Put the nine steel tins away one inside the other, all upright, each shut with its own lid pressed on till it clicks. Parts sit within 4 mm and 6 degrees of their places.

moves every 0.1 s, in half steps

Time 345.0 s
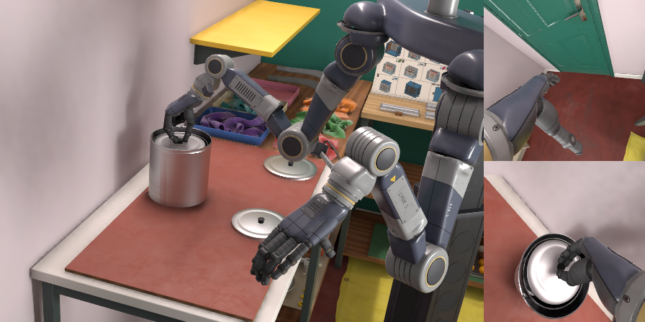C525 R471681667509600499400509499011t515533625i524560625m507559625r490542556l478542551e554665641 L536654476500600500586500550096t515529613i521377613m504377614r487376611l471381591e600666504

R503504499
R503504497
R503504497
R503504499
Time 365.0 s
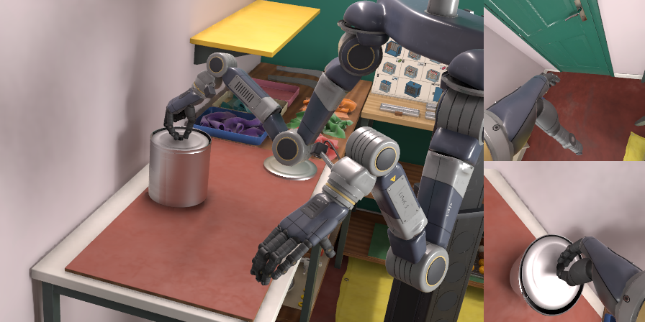C525 R472678667506600507400506499010t515534625i524559626m507559625r490543556l478542551e549665630 L536654476500600500586500550096t515529613i521377613m504377614r487376611l471381591e600666504

R503506499
R504504499
hold
R503500499
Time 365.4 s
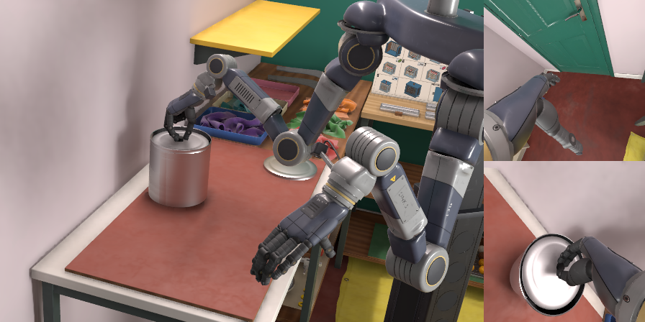C525 R472679667506600507400506499010t515534625i524559626m507559625r490543556l478542551e550665630 L536654476500600500586500550096t515529613i521377613m504377614r487376611l471381591e600666504

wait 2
R503502497
R505504498
R505504498
R503504499
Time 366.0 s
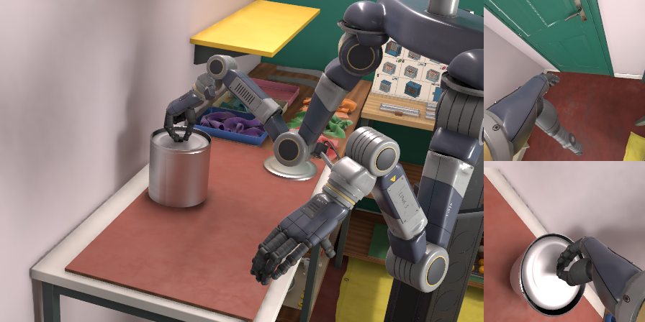C525 R472680667506600507400506499010t515534625i524559626m507559625r490543556l478542551e550665629 L536654476500600500586500550096t515529613i521377613m504377614r487376611l471381591e600666504

R503506499
R503508499
R503510499
R504512499
R504514499t503512496m500498499
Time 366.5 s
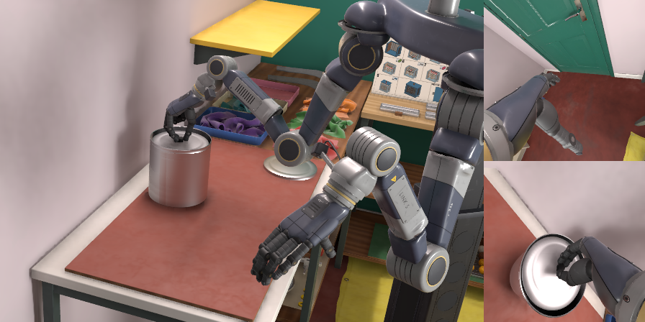C525 R472680667505600507400505500011t515533625i524559626m507559625r490543556l478542551e551665629 L536654476500600500586500550096t515529613i521377613m504377614r487376611l471381591e600666504

R504516499
R504518499
R504520499
hold
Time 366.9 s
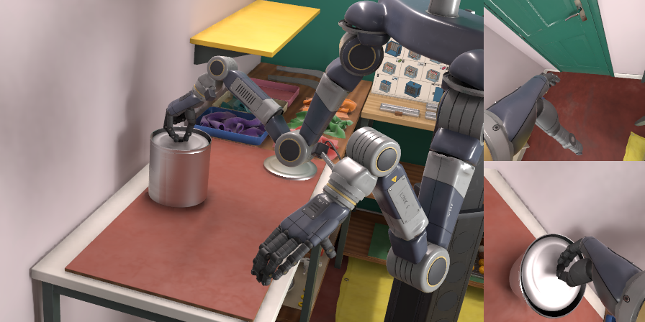C525 R471680667505600507400505500011t515532625i524558625m507559624r490543556l478542551e551665629 L537654476500600500586500550096t515529613i521377613m504377614r487376611l471381591e600666504

R504522499
hold
hold
R506516500
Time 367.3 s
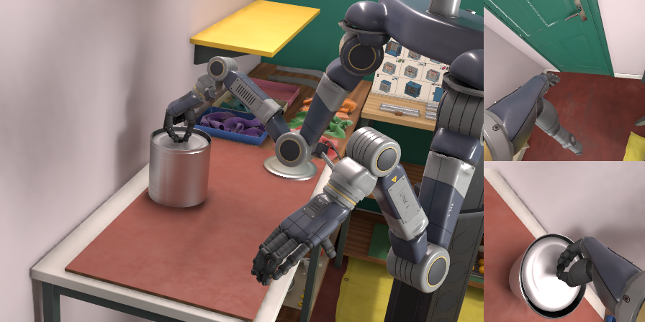C525 R471680667504600507400504500011t515532625i524558625m507559624r490543556l478542551e551665629 L537654476500600500586500550096t515529613i521377613m504377614r487376611l471381591e600666504

R506510500
R504506499
R504502499
R504500499
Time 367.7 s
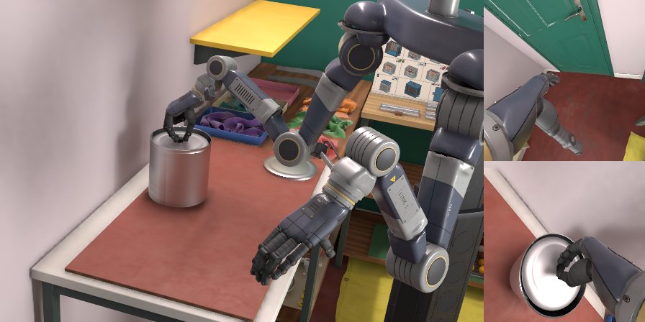C525 R471680667506600507400506499011t515533624i524558626m507559624r490543556l478542551e550665629 L536654476500600500586500550096t515529613i521377613m504377614r487376611l471381591e600666504

R504498499
R504496499
R503494499
hold
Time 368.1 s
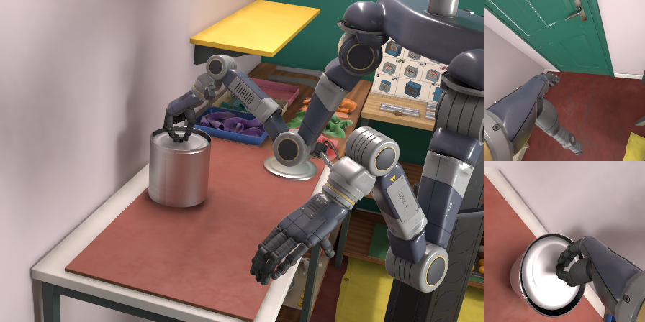C525 R472680667506600507400506499010t515533624i524559626m507559625r490543556l478542551e550665630 L536654476500600500586500550096t515529613i521377613m504377614r487376611l471381591e600666504

hold
Rt502510498
Rt500506499i499496499r499500501l500499501
Rm499499500
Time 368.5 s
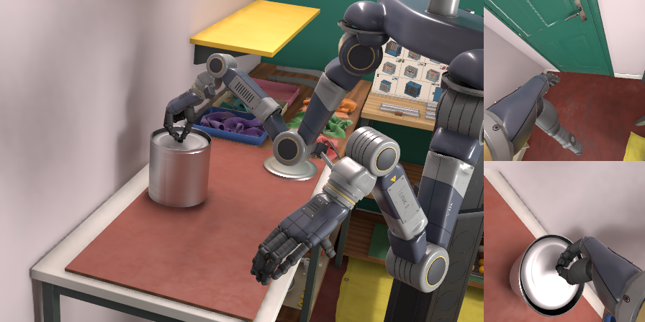C525 R471679667506600507400506499003t516540623i523557626m507559625r490543557l478541551e550665630 L536654476500600500586500550096t515529613i521377613m504377614r487376611l471381591e600666504

R504504499t499499500i500500499m499501500r500499502
R504502499t499492501i500506500m500505501r500498506l501498505
R504498499497500501500t499487501i500509500m500508501r500499505l501497505
R504492501496500505500t499486501i500509500m500507500r500499503l501499506
R504482499494500506500i500505500m500504500r500500502l500500504
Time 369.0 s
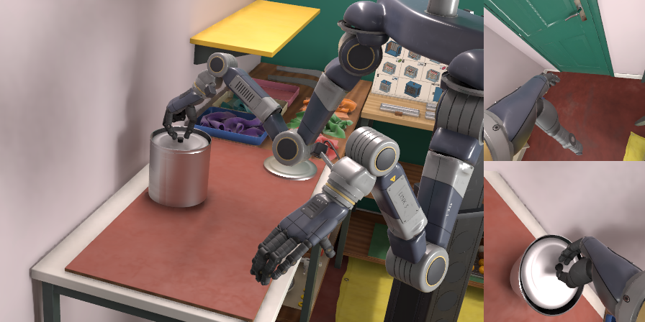C525 R472678667506600506400506499018t515531624i523564625m506564625r490541562l479539556e550665630 L536654476500600500586500550096t515529613i521377613m504377614r487376611l471381591e600666504

R504478499494500506500t500497500r500500502
R503484499r500500502
Rr500500502
Rr500500502
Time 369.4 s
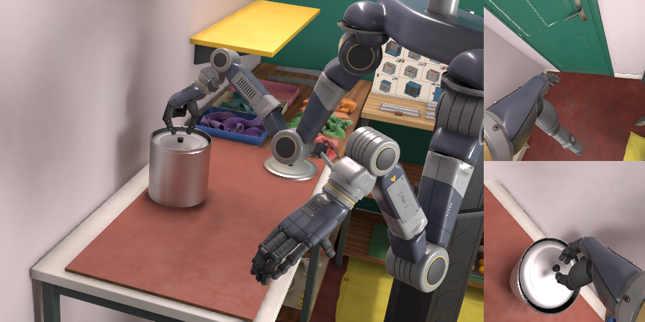C525 R472675667502600503400502499026t515526624i523567625m506567625r490541565l478539559e549664630 L536654476500600500586500550096t515529613i521377613m504377614r487376611l471381591e600666504

hold
R504500499
R515494505497502503500r500499501
R527490514496504505500
R542492526497508503500
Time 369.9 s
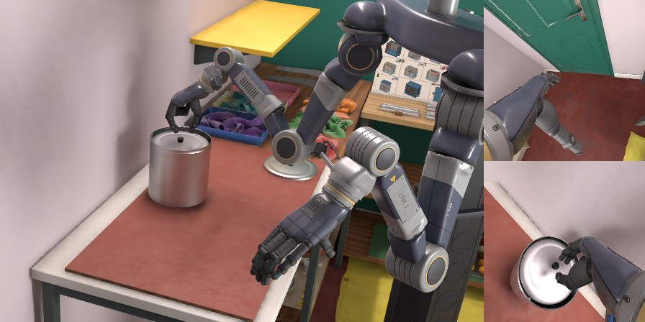C525 R474674669500600501400500501026t515526624i523567625m506567625r490540566l478539559e550665630 L536654476500600500586500550096t515529613i521377613m504377614r487376611l471381591e600666504

R554498534497512501500
R565500543500518500500
R574502548500524500500
R577504551500530500500
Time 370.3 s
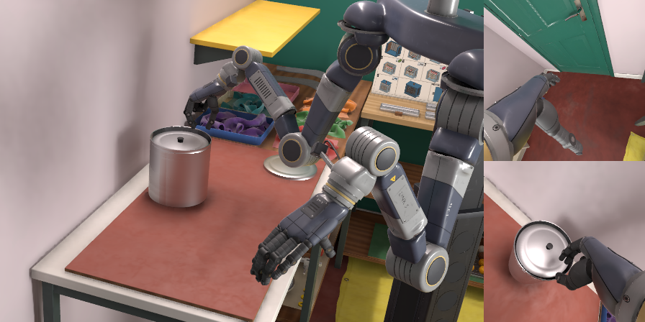C525 R487673678500600500401500514026t515526624i523567625m506567625r490540566l478539559e555667631 L536654476500600500586500550096t515529613i521377613m504377614r487376611l471381591e600666504

R577506551500530500500
R575510552501530498500
R575514552501530498500
R575522552500530500500
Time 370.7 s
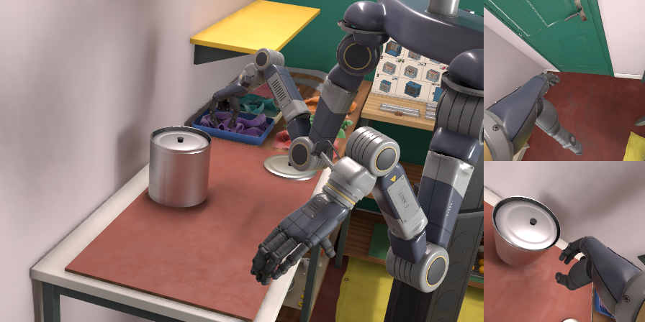C525 R503675690500600500407500537026t515526624i523567625m506567625r490540566l478539559e562669631 L536654476500600500586500550096t515529613i521377613m504377614r487376611l471381591e600666504

R574528550500528500500
R574532550500528500500
R572536549500528500500
R570538548500526500500
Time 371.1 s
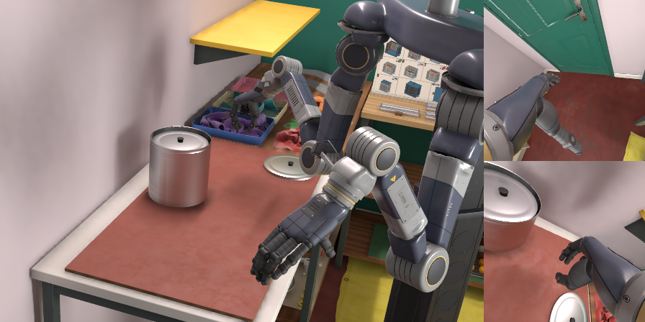C525 R519682701500600500417500556026t515526624i523567625m506567625r490540566l478539559e569671629 L536654476500600500586500550096t515529613i521377613m504377614r487376611l471381591e600666504

R570538547500524500500
R572538547501522498500
R573536545501520498500
R571536545502520501500
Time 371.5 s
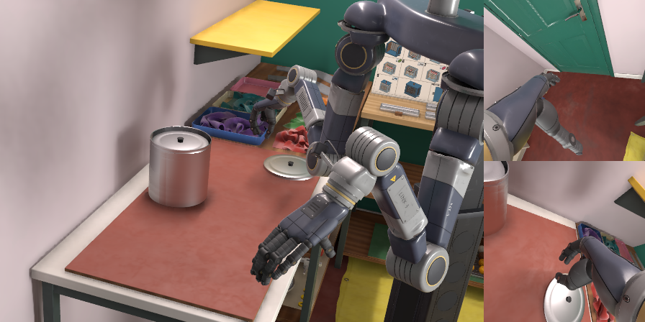C525 R534690711500600499428501569026t515526624i523567625m506567625r490540566l478539559e573671628 L536654476500600500586500550096t515529613i521377613m504377614r487376611l471381591e600666504

R571536545502520501500
R574540543500518500500
R570544542500516500500
R565552538502514501500
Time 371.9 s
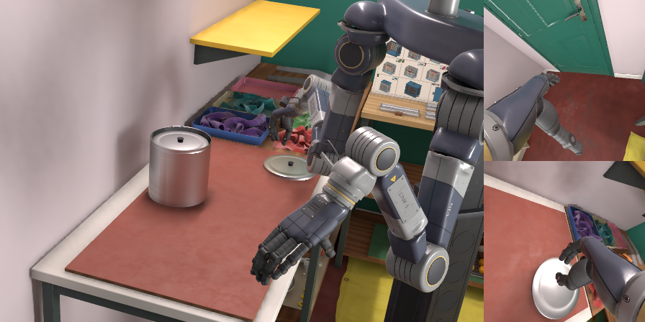C525 R549699721500600499438500578026t515526624i523567625m506567625r490540566l478539559e572671630 L536654476500600500586500550096t515529613i521377613m504377614r487376611l471381591e600666504

R557558535503514499500
R546560527501510498500
R530556517500506500500
R520546509
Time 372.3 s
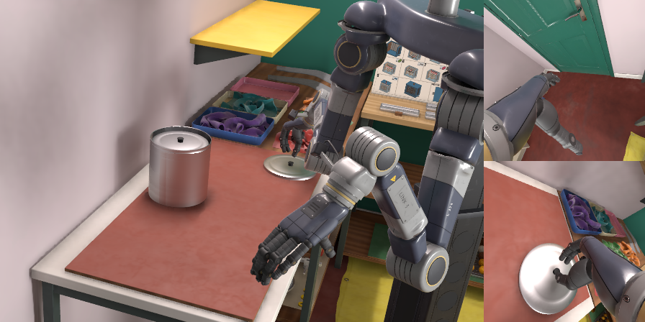C525 R559711727500600500444500583026t515526624i523567625m506567625r490540566l478539559e570671632 L536654476500600500586500550096t515529613i521377613m504377614r487376611l471381591e600666504

R513534507502502501500
R508518503
hold
hold
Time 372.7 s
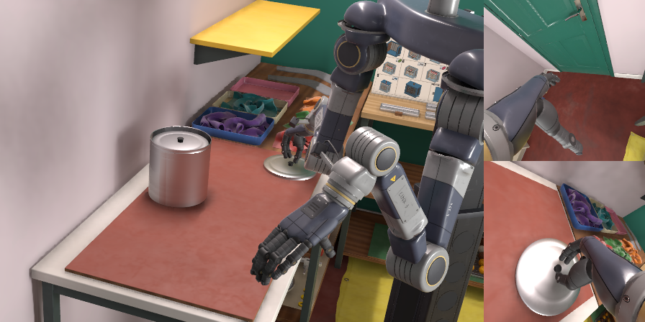C525 R560716728500600500445500583026t515526624i523567625m506567625r490540566l478539559e571671632 L536654476500600500586500550096t515529613i521377613m504377614r487376611l471381591e600666504

hold
R503504499
R503510499
R504512499500502500500
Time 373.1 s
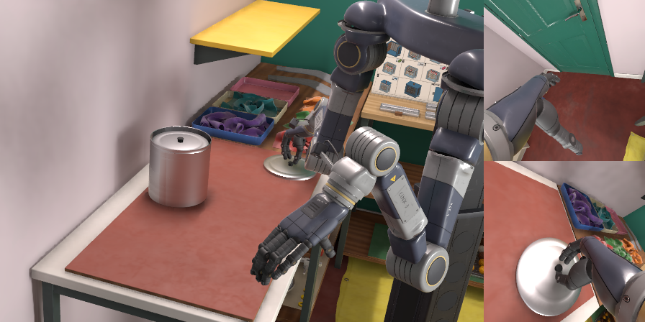C525 R560717728500600500445500583026t515526624i523567625m506567625r490540566l478539559e571671632 L536654476500600500586500550096t515529613i521377613m504377614r487376611l471381591e600666504

R504510499
R503510499
R503510499
R503510499
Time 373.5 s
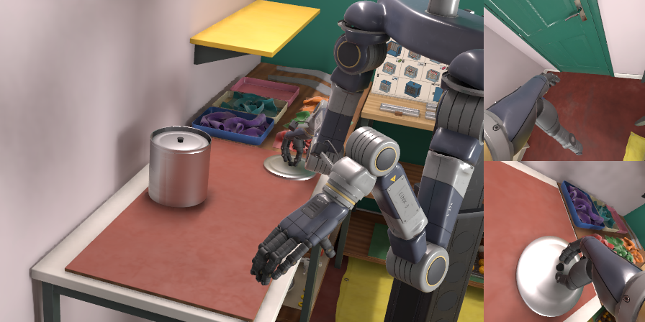C525 R561719728500600500445500584026t515526624i523567625m506567625r490540566l478539559e571671632 L536654476500600500586500550096t515529613i521377613m504377614r487376611l471381591e600666504

R502508501
R502506501
hold
hold
Rt500503500i500496500m500496500
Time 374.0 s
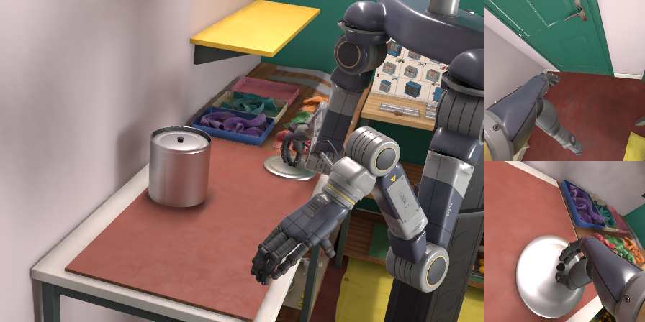C525 R561720729500600500445500584026t515526624i523567625m506567625r490540566l478539559e571671632 L536654476500600500586500550096t515529613i521377613m504377614r487376611l471381591e600666504

Rt500504500m500495500
Rt500504500i500495500m500495500
Rt500504500i500495500m500495500
Rt500503500i500495500m500495500
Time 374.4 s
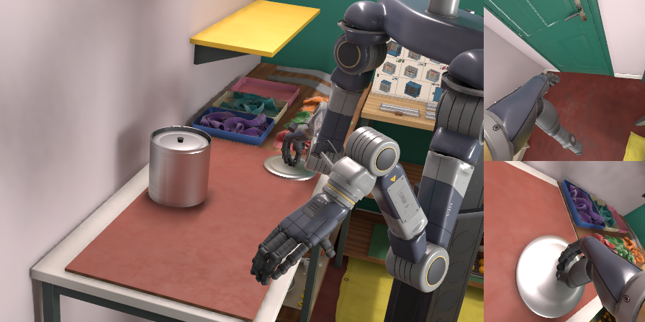C525 R561720729500600500445500584016t515530624i524562625m506561625r490540566l478539559e571671632 L536654476500600500586500550096t515529613i521377613m504377614r487376611l471381591e600666504

Rt500503500i500495500m500495500
R503502499t499500500i500499500m500499500
Rt500505499i500498499m500498499r500500499
Rt501509497i499496498m500497498r500500497l501501498
Rt501511497i499495498m500496498
Rt501511497i499494498m500495498r500500497l501501497
Rr500500497
R501500498r500500497l500500498
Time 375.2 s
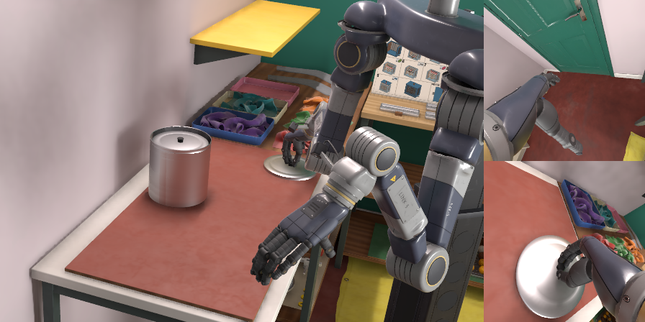C525 R561720729500600500445500584011t515532624i524559625m506558625r490540562l479540556e571671632 L536654476500600500586500550096t515529613i521377613m504377614r487376611l471381591e600666504

Rr500500497l500500498
R503498499
R503498499r500501497l500501498
R503496499
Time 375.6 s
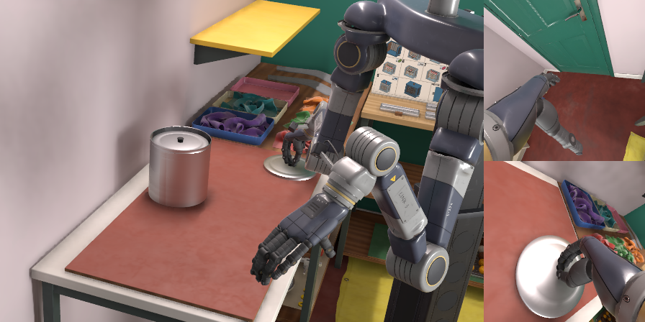C525 R561720728500600500445500584011t515532624i524559625m507558625r490540560l479540554e571671632 L536654476500600500586500550096t515529613i521377613m504377614r487376611l471381591e600666504

R502494501
R502492501r500501498l500501498
R502492501
R503492499
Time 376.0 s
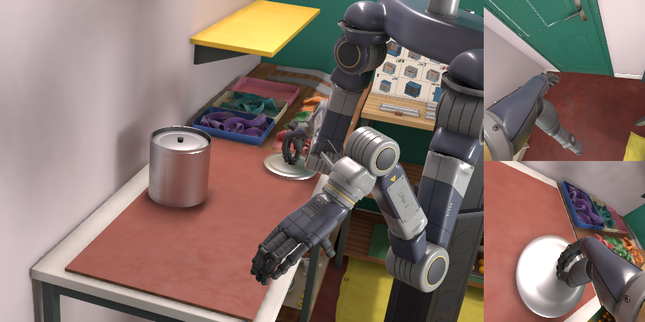C525 R560718729500600500445500584011t515532624i524559625m507558625r490541557l478542552e571671632 L536654476500600500586500550096t515529613i521377613m504377614r487376611l471381591e600666504

R503492499t502510497r500501499
R503494499
R503494499
hold
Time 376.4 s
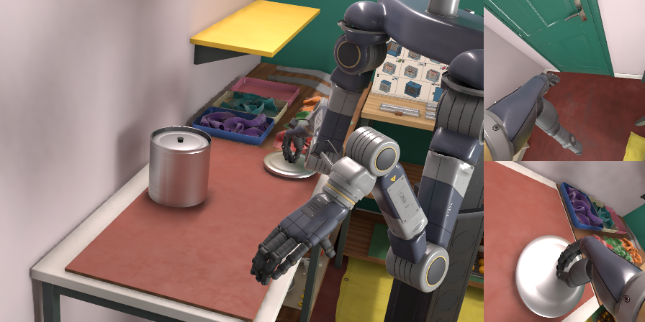C525 R560717729500600500445500584011t516532624i524559625m506558625r490542556l478542551e571671632 L536654476500600500586500550096t515529613i521377613m504377614r487376611l471381591e600666504

hold
hold
R501494496500498500500
R498488495
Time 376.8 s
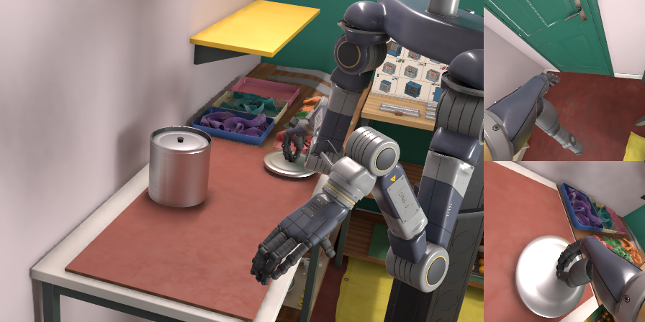C525 R560716728500600500445500583011t516532624i524559625m506558625r490542556l478542551e571671632 L536654476500600500586500550096t515529613i521377613m504377614r487376611l471381591e600666504

R494480494500496500500
R491474490500494500500
R487464489500492500500
R483456483498490499500
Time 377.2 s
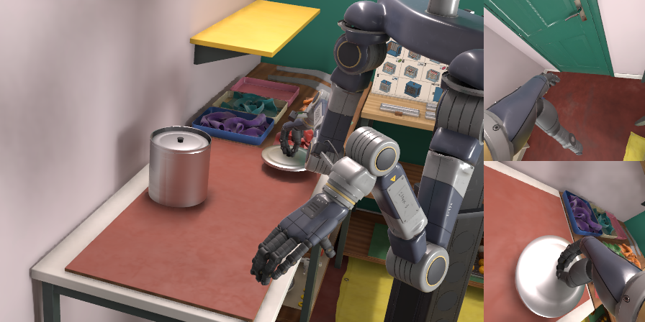C525 R557709726500600500441500580011t516532624i524559625m506558625r490542556l478542551e571671632 L536654476500600500586500550096t515529613i521377613m504377614r487376611l471381591e600666504

R475448480498486499500
R468444476500484500500
R463446472500484500500
R462448469498484499500
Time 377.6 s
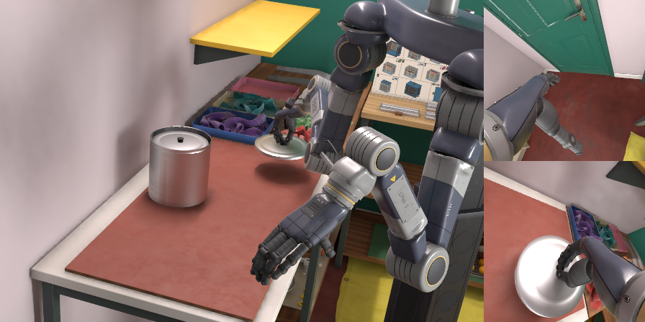C525 R550697721501600500432501573011t516532624i524559625m506558625r490542556l478542551e570671632 L536654476500600500586500550096t515529613i521377613m504377614r487376611l471381591e600666504

R458450470498482499500
R456452469500482500500
R456454467500482500500
R457456465498482499500
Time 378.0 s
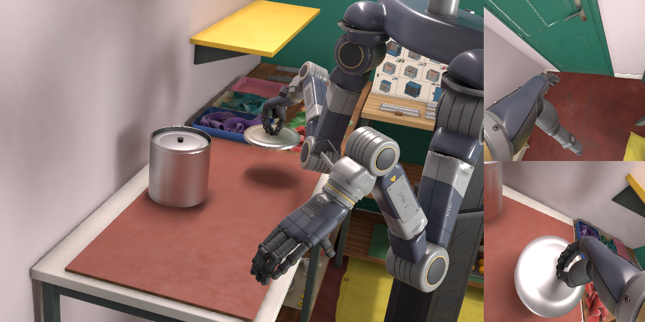C525 R541688715502600500423501564011t516533624i524559625m506558625r490542556l478542551e568671633 L536654476500600500586500550096t515529613i521377613m504377614r487376611l471381591e600666504

R453458466498484499500
R451460465499484502500
R453462464499482502500
R451464463500482500500
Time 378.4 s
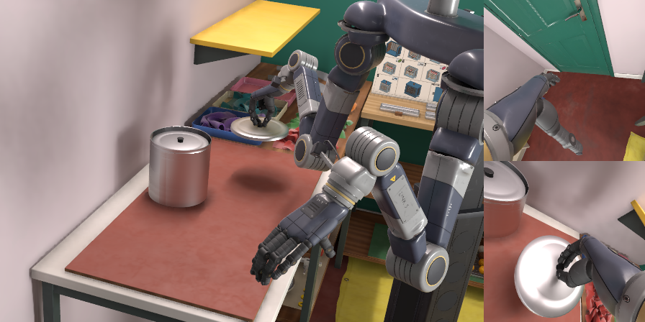C525 R529678707502600500415502552010t516533624i524559625m506557625r490542556l478542551e565670634 L536654476500600500586500550096t515529613i521377613m504377614r487376611l471381591e600666504

R451468463498482499500
R448472460498482499500
R447478460500482500500
R445482459500482500500
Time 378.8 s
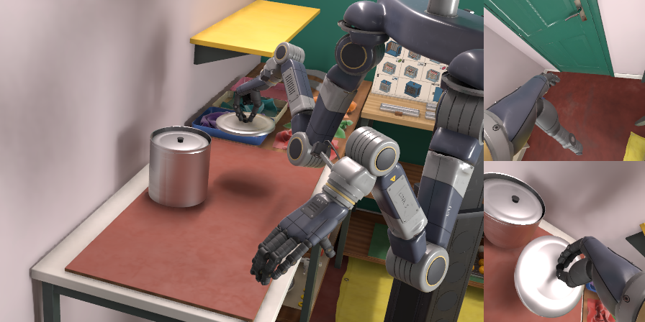C525 R516672698503600500408503540010t516533624i524559625m506557625r490542556l478542551e560668635 L536654476500600500586500550096t515529613i521377613m504377614r487376611l471381591e600666504

R445486459498482499500
R445492459498482499500
R443498456500482500500
R443500456499482502500
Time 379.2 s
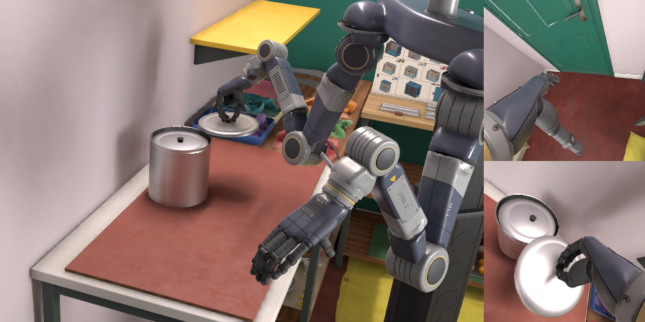C525 R503671689504600500404504527010t516533624i524559625m506557625r490542556l478542551e557667634 L536654476500600500586500550096t515529613i521377613m504377614r487376611l471381591e600666504

R443500456499484502500e477494492
R443500458500484500500t500510497r499501500
R443500458500484500500
R443498458500484500500
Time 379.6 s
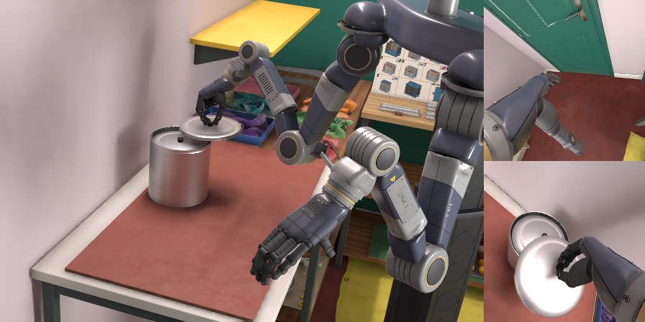C525 R490671680504600500401504515010t515533624i524559625m506557625r490543556l478542551e553666633 L536654476500600500586500550096t515529613i521377613m504377614r487376611l471381591e600666504

R445498457500484500500
R447500458500484500500
R451500463499488502500
R456500467499490502500
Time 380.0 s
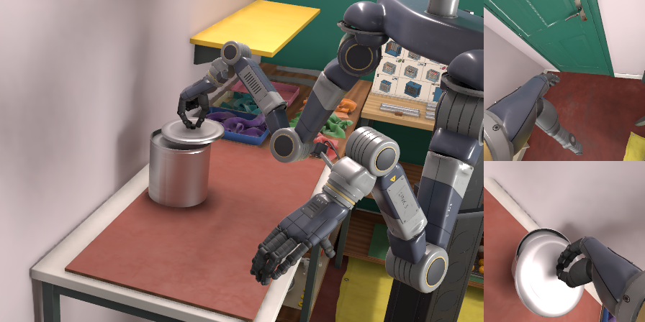C525 R478671672504600500400504505010t515533624i524559625m506557625r489543556l478542551e548664632 L536654476500600500586500550096t515529613i521377613m504377614r487376611l471381591e600666504

R465500473500490500500
R474500478500492500500
R484500486
R491500490499498502500
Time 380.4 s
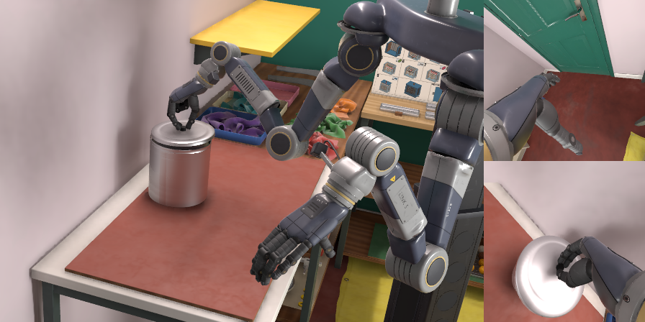C525 R473671668505600500400505500010t515533624i524559625m506557625r489543556l478542551e545663632 L536654476500600500586500550096t515529613i521377613m504377614r487376611l471381591e600666504

R496500492
hold
hold
hold
R504500499501500503500
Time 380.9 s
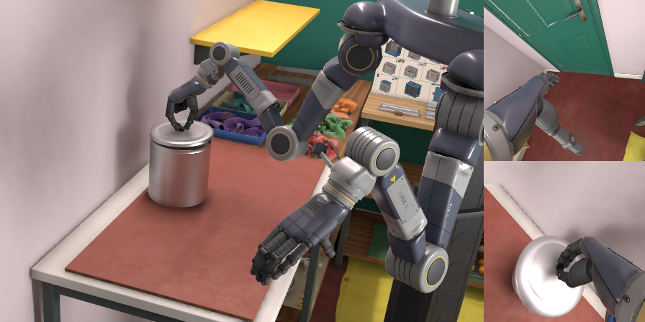C525 R472671668504600500400504499010t515533624i524559625m506557625r489543556l478542551e545663631 L536654476500600500586500550096t515529613i521377613m504377614r487376611l471381591e600666504

R504500499501500504500
R504502499500500506500
R504504499499500508500
R504506499
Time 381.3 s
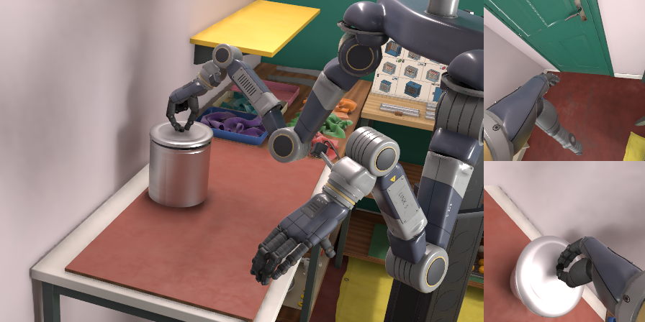C525 R472672668500600500400500499010t515533624i524559625m506557625r489543556l478542551e548664631 L536654476500600500586500550096t515529613i521377613m504377614r487376611l471381591e600666504

R504506499
R503506497
R503506497
R503506499
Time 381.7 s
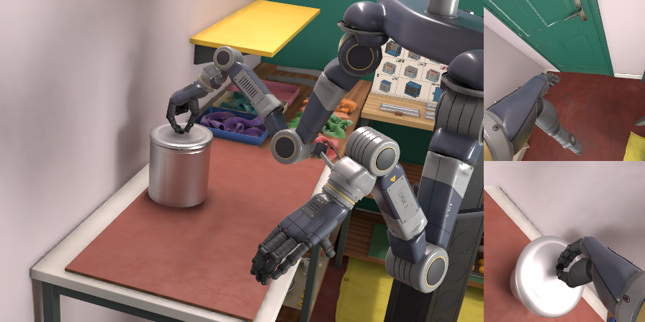C525 R472673668499600500400499499010t515533624i524559625m506557625r489543556l478542551e549665631 L536654476500600500586500550096t515529613i521377613m504377614r487376611l471381591e600666504

R503506499
R503504499
R503504499
R503506499
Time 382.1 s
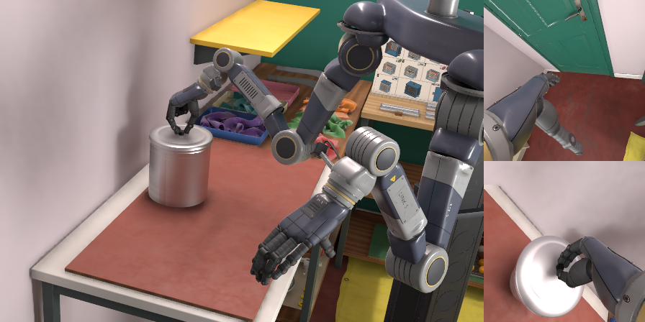C525 R472675668499600500400499499010t515533624i524559625m506557625r489543556l478542551e549665630 L536654476500600500586500550096t515529613i521377613m504377614r487376611l471381591e600666504

R504506499
hold
hold
hold
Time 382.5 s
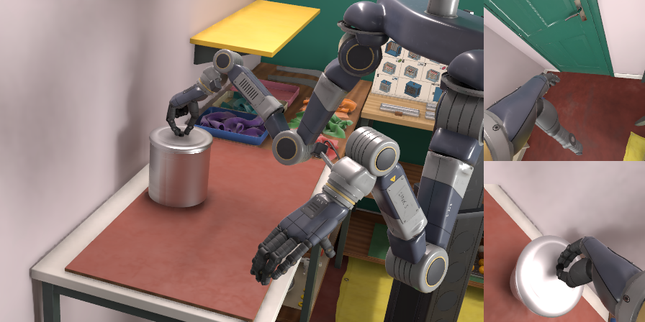C525 R472675668499600500400499499010t515533624i524559625m506557625r489543556l478542551e550665630 L536654476500600500586500550096t515529613i521377613m504377614r487376611l471381591e600666504

R503502497t502510497i498494498
R503504497
R503504499
R503504499
R503506499
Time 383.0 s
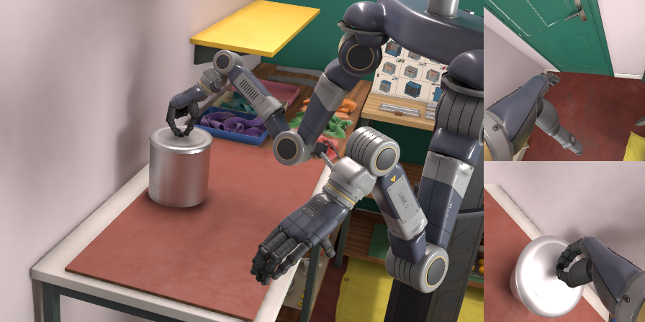C525 R472676668499600500400499499010t516533624i523560625m506557625r489543556l478542551e550665630 L536654476500600500586500550096t515529613i521377613m504377614r487376611l471381591e600666504

R503508499
R503510499
R503510499
R503512497
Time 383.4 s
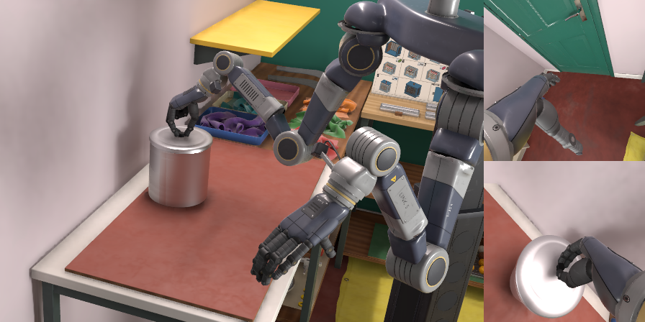C525 R472676668499600500400499499011t515532624i523560625m506557625r489543556l478542551e550665630 L536654476500600500586500550096t515529613i521377613m504377614r487376611l471381591e600666504

R503512497
R503514499
R503516499
R504518499
R504520499
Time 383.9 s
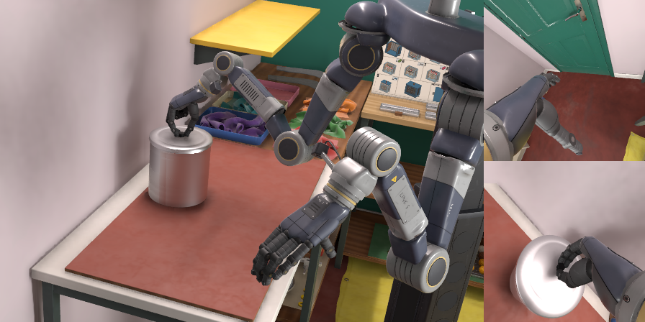C525 R472677668498600500400498499010t515533624i523560625m506557625r489543556l478542551e551665630 L537654476500600500586500550096t515529613i521377613m504377614r487376611l471381591e600666504

hold
hold
R503514499
R503508499
R503506499
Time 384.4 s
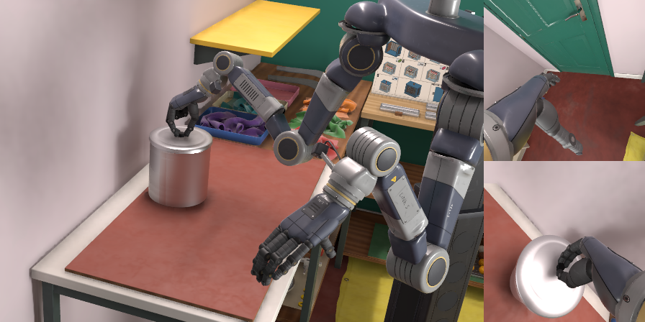C525 R472676668499600500400499499011t515533624i523560625m506557625r489543556l478542551e550665630 L536654476500600500586500550096t515529613i521377613m504377614r487376611l471381591e600666504

R504502499
R504500499
R503498499
R503498499
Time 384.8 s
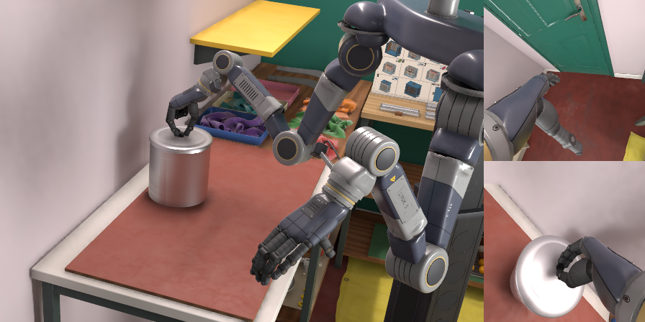C525 R472676668499600500400499499010t516533624i523560625m506557625r489543556l478542551e550665630 L536654476500600500586500550096t515529613i521377613m504377614r487376611l471381591e600666504

R503496499
hold
hold
hold
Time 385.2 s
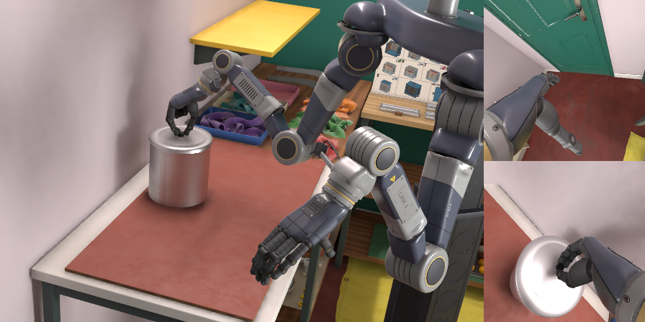C525 R472676668499600500400499499010t516533624i523560625m506557625r489543556l478542551e550665630 L536654476500600500586500550096t515529613i521377613m504377614r487376611l471381591e600666504

R505498498
Rt500510498m500497499
R503498497
R503496499
